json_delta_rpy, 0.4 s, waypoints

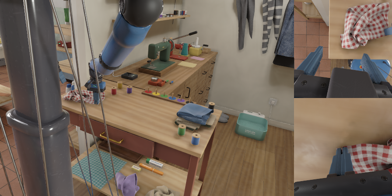R 440 247 833, 0 0 -100, -32 95 0, 2. L 349 450 958, 40 -6 -91, -14 -99 1, 94. Base. Camera -492 -530 1419, 82 40 -42, 46 -88 7

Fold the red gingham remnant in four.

{"right": {"position": {"x": -0.5, "y": -3.5, "z": 4.7}, "rotation": {"roll": 0.4, "pitch": -0.3, "yaw": 0.0}, "grip": 0.00}, "left": {"position": {"x": 0.3, "y": 0.2, "z": -0.2}}, "base": {"forward": 0.1, "left": 0.1, "turn_left": 0.0}}
